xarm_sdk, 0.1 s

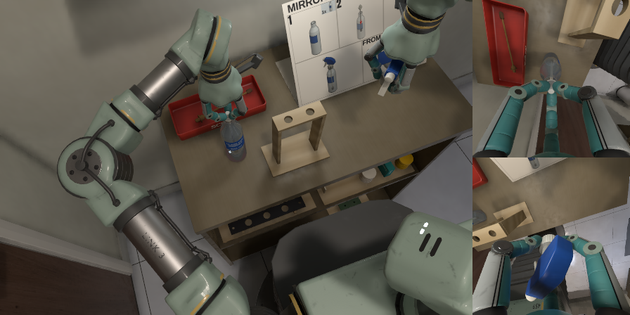R 415 -211 289, 0 0 -100, -74 -67 0, 27, tips 0 -25 145, 18 10 146, -17 9 146. L 508 125 224, 0 -2 -100, -74 -68 1, 7, tips 0 11 146, 10 -5 146, -10 -5 146. Base. Camera 83 176 883, 42 -5 -90, -32 -94 -10
right.set_servo_cartesian([415.3, -211.4, 288.8, -179.9, 0.2, -48.1])
right.set_gripper_position(163)
right.move_thumb(0.0, -24.8, 145.2)
right.move_index(18.1, 10.0, 145.7)
right.move_middle(-17.0, 9.3, 146.1)
left.set_servo_cartesian([507.9, 124.9, 223.6, 179.5, -1.0, -47.4])
left.set_gripper_position(39)
left.move_thumb(0.0, 11.0, 146.0)
left.move_index(10.2, -5.0, 146.5)
left.move_middle(-10.3, -5.0, 145.8)
base.move(0.0, 0.0, 0.0)

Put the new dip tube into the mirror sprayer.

right.set_servo_cartesian([415.2, -211.3, 288.8, -179.9, 0.2, -48.1])
right.set_gripper_position(73)
right.move_thumb(1.0, 5.8, 127.6)
right.move_index(-13.8, -16.0, 118.7)
right.move_middle(9.2, -9.5, 127.1)
left.set_servo_cartesian([508.6, 125.1, 215.5, 179.5, -1.0, -47.4])
left.set_gripper_position(0)
left.move_thumb(-1.0, -1.0, 139.3)
left.move_index(-0.9, 4.0, 139.4)
left.move_middle(1.7, 4.4, 137.2)
base.move(0.1, 0.1, 0.0)
